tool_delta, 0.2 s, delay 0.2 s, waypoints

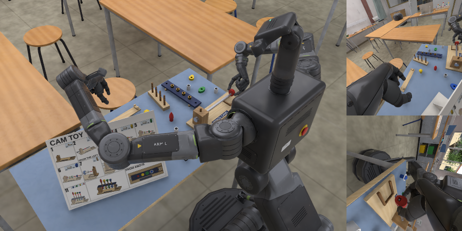R 303 1056 1206, -66 59 -47, 68 20 -70, 16, tips 16 25 124, 15 68 125, 7 44 67, -10 41 60, -22 40 54. L -266 827 912, 34 94 1, 3 0 -100, 23, tips 15 -21 124, 15 -73 125, 6 -43 74, -10 -40 66, -22 -39 60. Base. Camera 1878, 0 72 70, 100 0 0

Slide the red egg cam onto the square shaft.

R490500514501499500485t500505500i501495499m500500500r500500500l500500500 L499500500500500500501t500500500i500500500m500500499r500500500l500500500 B500500500
